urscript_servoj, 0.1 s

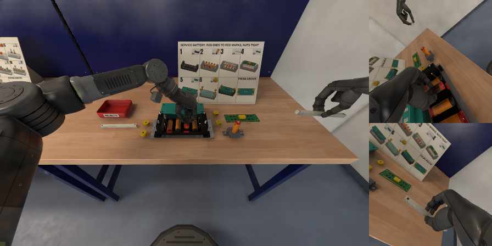R joints 147 84 -113 103 88 -76 19, 476 -453 152, 0 0 -100, 100 0 0, 7, tips 15 35 124, 24 57 125, 6 56 125, -10 43 56, -22 42 51. L joints 109 24 -95 80 121 -60 -40, 537 -10 56, 0 0 -100, -1 100 0, 6, tips 15 -32 124, 17 -62 125, 6 -44 64, -9 -40 57, -21 -40 52. Torso joints 180. Base. Head 0 36. Camera 165 -2 413, 70 0 -71, 0 -100 0
servoj([2.5594, 1.4611, -1.9789, 1.8043, 1.5345, -1.3349, 0.3382]) # right
rq_move(237) # right
set_thumb([0.015, 0.035, 0.124]) # right
set_index([0.024, 0.057, 0.125]) # right
set_middle([0.006, 0.056, 0.125]) # right
set_ring([-0.010, 0.043, 0.056]) # right
set_little([-0.022, 0.042, 0.051]) # right
servoj([1.8961, 0.4118, -1.6545, 1.3918, 2.1124, -1.0463, -0.6993]) # left
rq_move(240) # left
set_thumb([0.015, -0.032, 0.124]) # left
set_index([0.017, -0.062, 0.125]) # left
set_middle([0.006, -0.044, 0.064]) # left
set_ring([-0.009, -0.040, 0.057]) # left
set_little([-0.021, -0.040, 0.052]) # left
set_torso([0.180])
set_base([0.000, 0.000, 0.0000])
set_head([0.0016, 0.6214])

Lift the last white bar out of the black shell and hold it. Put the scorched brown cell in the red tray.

rq_move(255) # right
set_thumb([0.015, 0.053, 0.118]) # right
set_index([0.022, 0.049, 0.121]) # right
set_middle([0.005, 0.046, 0.120]) # right
set_ring([-0.010, 0.043, 0.055]) # right
set_little([-0.021, 0.041, 0.051]) # right
servoj([1.9341, 0.4047, -1.6211, 1.3742, 2.1295, -1.0994, -0.6796]) # left
rq_move(255) # left
set_thumb([0.019, -0.064, 0.110]) # left
set_index([0.021, -0.031, 0.110]) # left
set_middle([0.006, -0.045, 0.063]) # left
set_ring([-0.010, -0.041, 0.057]) # left
